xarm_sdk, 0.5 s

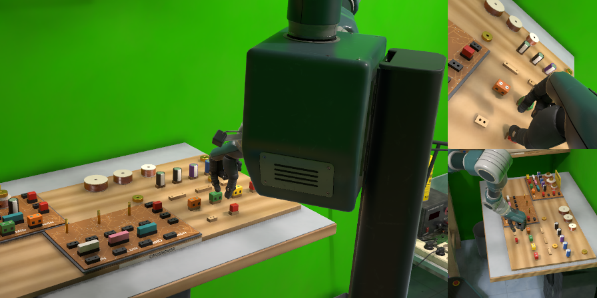R 303 -373 74, 1 -1 -100, 85 -53 1, 11, tips 15 29 124, 16 65 125, 7 44 74, -10 40 64, -22 39 59. Base. Camera -150 931 705, 31 -88 -36, -94 -35 4
arm.set_servo_cartesian([302.6, -373.2, 74.3, 179.5, 0.0, 57.7])
arm.set_gripper_position(94)
arm.move_thumb(15.2, 28.9, 124.4)
arm.move_index(15.6, 65.4, 125.1)
arm.move_middle(6.6, 43.7, 73.6)
arm.move_ring(-10.0, 39.9, 64.0)
arm.move_little(-21.6, 39.1, 59.4)
base.move(0.0, 0.0, 0.0)

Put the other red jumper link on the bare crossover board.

arm.set_servo_cartesian([279.1, -385.3, 34.0, 179.7, 0.0, 57.6])
arm.set_gripper_position(96)
arm.move_thumb(15.3, 29.4, 124.5)
arm.move_index(15.5, 65.2, 125.1)
arm.move_middle(6.5, 44.0, 73.1)
arm.move_ring(-10.0, 39.9, 65.8)
arm.move_little(-21.4, 39.6, 59.0)
base.move(-0.2, -0.1, 0.0)
